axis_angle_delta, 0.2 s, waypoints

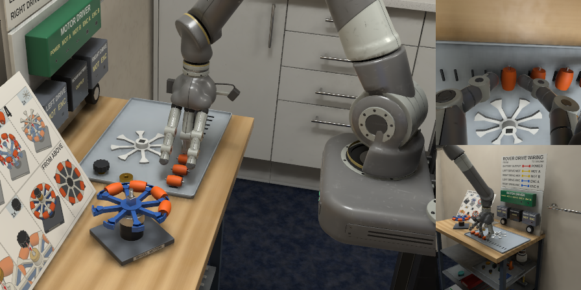R 465 -187 832, 1 8 -100, 6 99 8, 28, tips 0 -27 176, 30 124 157, 0 24 178, -30 124 157. Camera 221 1160 1640, 12 -85 -51, -99 -16 5

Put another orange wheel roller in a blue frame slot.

position: 0.0 0.0 0.0; gripper: 2.7; thumb: 0.0 0.2 0.0; index: 0.0 0.0 0.0; middle: 0.0 -0.1 0.0; ring: 0.0 0.0 0.0
